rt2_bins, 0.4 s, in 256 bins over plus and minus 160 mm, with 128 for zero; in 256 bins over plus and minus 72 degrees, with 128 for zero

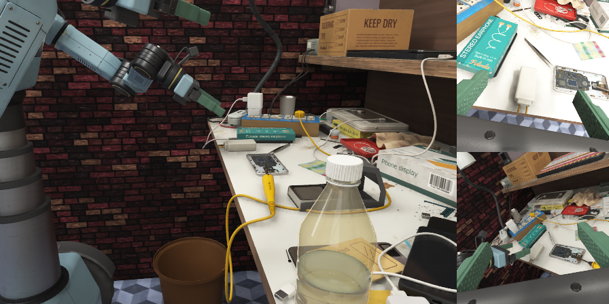R 450 -302 1091, 71 68 -18, 63 -73 -25, 110. L 545 -1 881, 82 -2 -57, -2 -100 0, 110. Camera 457 -908 1027, 12 95 -29, 99 -13 0

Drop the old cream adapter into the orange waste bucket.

0 128 128 128 128 128 128 0 148 129 100 128 128 129 81
